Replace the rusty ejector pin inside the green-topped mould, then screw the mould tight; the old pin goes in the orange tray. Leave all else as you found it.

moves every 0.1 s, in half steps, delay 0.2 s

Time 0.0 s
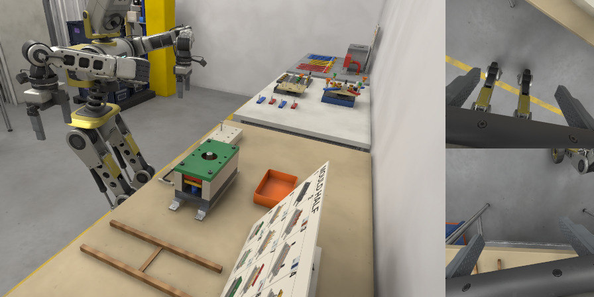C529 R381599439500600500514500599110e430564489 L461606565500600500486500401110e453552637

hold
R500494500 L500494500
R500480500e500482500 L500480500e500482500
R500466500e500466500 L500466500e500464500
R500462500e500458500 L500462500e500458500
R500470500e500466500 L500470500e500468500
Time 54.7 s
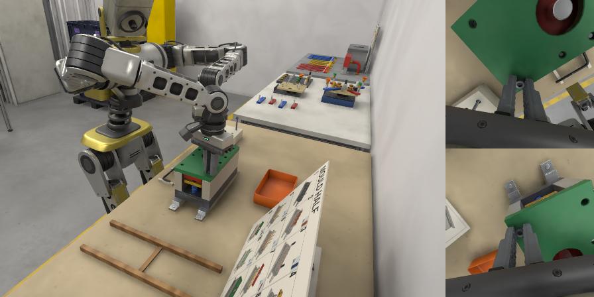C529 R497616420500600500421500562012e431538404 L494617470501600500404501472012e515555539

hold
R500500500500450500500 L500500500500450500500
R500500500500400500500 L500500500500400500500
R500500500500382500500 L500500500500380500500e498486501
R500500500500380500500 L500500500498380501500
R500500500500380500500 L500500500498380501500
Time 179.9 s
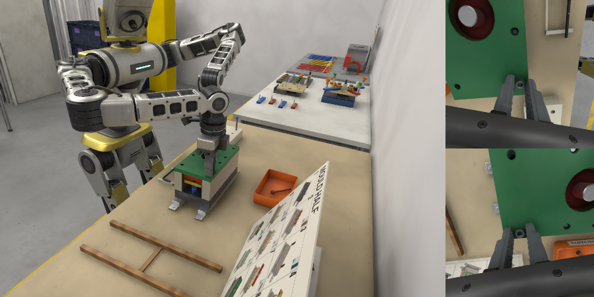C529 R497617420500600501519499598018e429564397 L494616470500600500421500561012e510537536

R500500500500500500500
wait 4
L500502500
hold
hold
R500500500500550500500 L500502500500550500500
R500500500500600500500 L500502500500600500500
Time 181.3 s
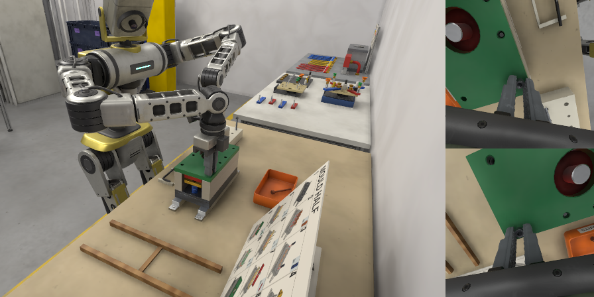C529 R497617420500600501561500579012e429564397 L494616470500600500456500590012e511540537

R500500500500622500500 L500502500500620500500
R500500500500622500500 L500502500500620500500e503512501
R500500500500620500500 L500502500500620500500
R500500500500620500500e502494499 L500502500500622500500
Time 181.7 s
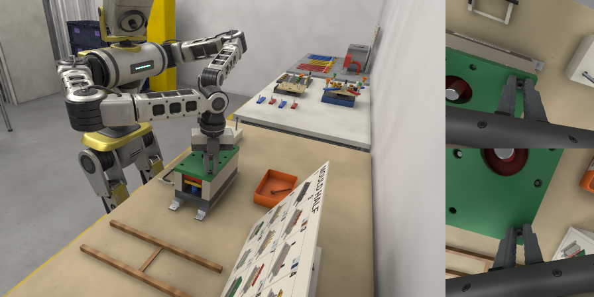C529 R497617420500600500600500501012e428564397 L494616470500600500542500591012e513544538

R502500499500622500500 L500502500500622500500
R502500499500622500500 L500502500500620500500
R502500499500620500500 L500502500500620500500
R502498499500620500500 L500502500500620500500
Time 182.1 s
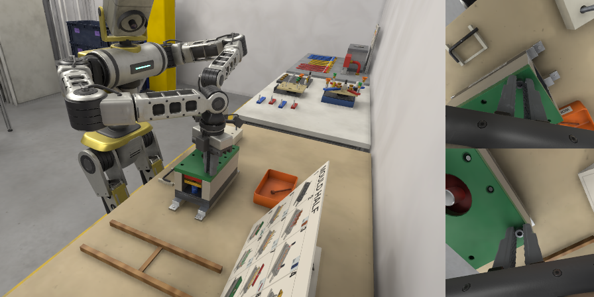C529 R497617420500600500564500423012e428564397 L494616470500600500597500523012e514547538

R502498499499622498500 L500502500500620500500
R502498499499622498500 L500502500500622500500
R502498499500620500500e500494500 L500502500500622500500e502506503
R502498499500620500500 L500502500500620500500
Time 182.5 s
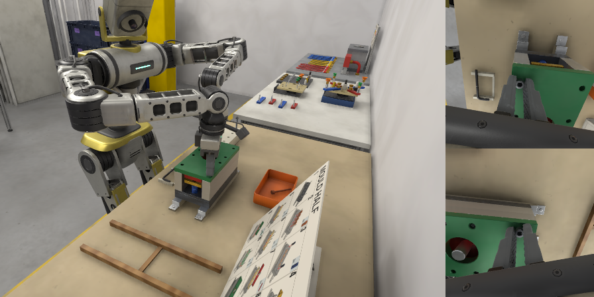C529 R497617420500600500479500402012e429564397 L494616470500600500579500439012e515551538

R502498499499622498500 L500500500500620500500
R502498499499622498500 L500500500500622500500
R502498499500620500500 L500500500500622500500
R500498500500620500500 L500500500500620500500
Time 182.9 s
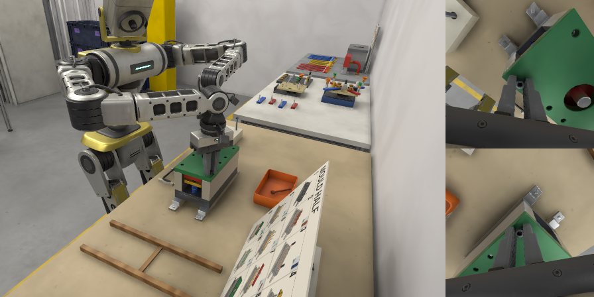C529 R497617420500600500411500455012e429564397 L494616470500600500502500400012e515553538

R500498500500620500500 L500500500500620500500
R500498500500614500514 L500500500500612500515e501502502
R500498500500572500510 L500500500500572500510
R500498500500526500500 L500500500500528500500
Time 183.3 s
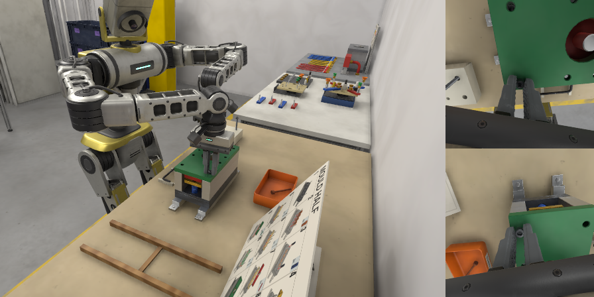C529 R497617420499600500409499541012e429564397 L494617470500600500423500436012e515555538

R500500500500504500500
hold
hold
R500498500 L501488502
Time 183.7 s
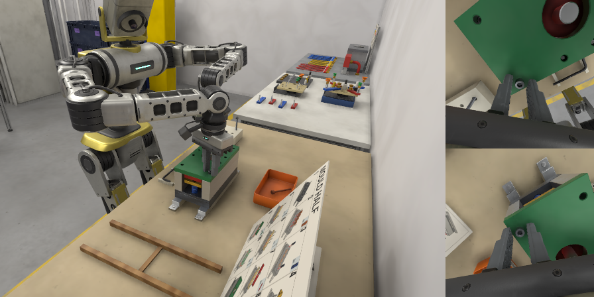C529 R497616420499600500427500568022e429564397 L494617470500600500407500464022e515555538

R500492500 L503474505500494500500
R500482504 L507474517500468500500
R502476511 L510482529500438500500
R502480524500496500500 L516490539500418500500
